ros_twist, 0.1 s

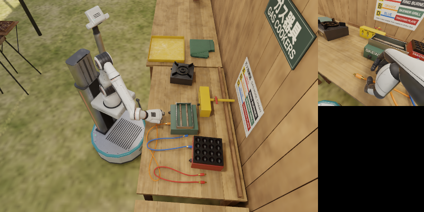R 495 10 878, -22 34 -91, 83 55 0, 11, tips 24 43 154, 25 90 156, 9 62 106, -14 57 94, -30 56 85. Base. Camera 984 -761 2212, -31 52 -80, 88 48 -2

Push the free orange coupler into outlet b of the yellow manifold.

twist: {linear: {x: -0.012, y: 0.019, z: -0.016}, angular: {x: 0.00, y: 0.00, z: 0.00}}
gripper: {position: 0.011}
thumb: {thumb_x: 0.000, thumb_y: 0.000, thumb_z: 0.000}
index: {index_x: 0.000, index_y: 0.000, index_z: 0.000}
middle: {middle_x: 0.000, middle_y: 0.000, middle_z: 0.000}
ring: {ring_x: 0.000, ring_y: 0.000, ring_z: 0.000}
little: {little_x: 0.000, little_y: 0.000, little_z: 0.000}
cmd_vel: {linear: {x: 0.000, y: 0.000}, angular: {z: 0.00}}
